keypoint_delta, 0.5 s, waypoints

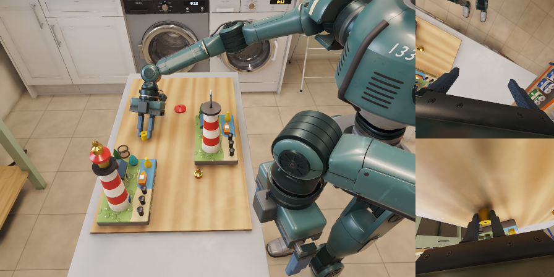R -227 713 710, -15 78 -60, 97 -1 -25, 24. L 108 446 218, 0 100 0, 27 0 -96, 110. Base. Camera 1595, -1 72 69, 100 1 0

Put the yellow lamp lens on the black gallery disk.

R503447500524500495479501507 L500500500 B500500500
